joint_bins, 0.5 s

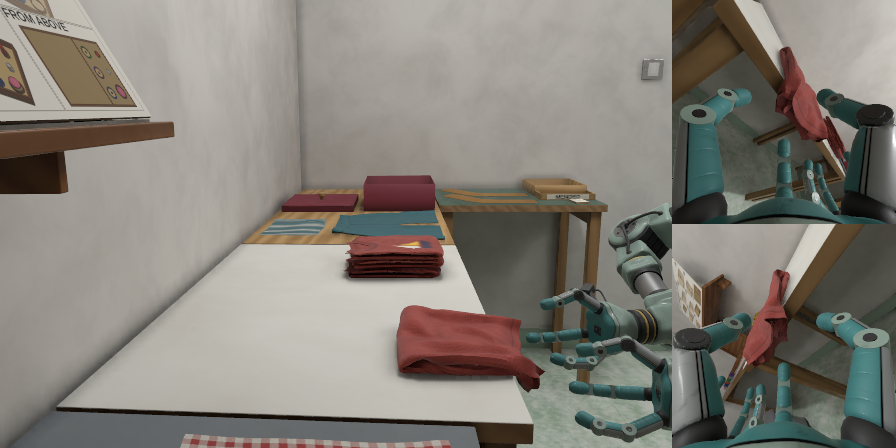R joints 52 34 -100 113 -20 -89 -49, 558 -81 -8, 98 22 0, 0 0 -100, 82, tips 0 -49 146, 43 25 147, -42 25 147. L joints 42 37 -86 114 -26 -80 -60, 555 104 -9, 98 -19 -1, 1 0 100, 83, tips 0 49 147, 43 -25 147, -43 -25 147. Torso joints 237. Base. Camera 819 861 368, 10 -98 -20, -100 -9 -2

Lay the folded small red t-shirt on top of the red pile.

125 118 130 114 134 119 133 171 128 128 128 128 128 128 128 128 128 125 118 133 113 129 123 131 172 128 128 128 128 128 128 128 128 128 128 128 128 128
